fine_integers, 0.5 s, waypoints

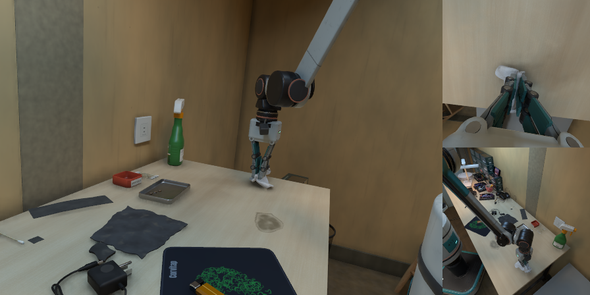R 691 -71 42, 0 0 -100, 76 65 0, 7. Camera -51 430 296, 88 -43 -21, -42 -90 10
69107,-7132,4198,-13191,-28474,5,735

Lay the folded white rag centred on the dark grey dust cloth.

60596,9561,7243,-13193,-28498,-11,611
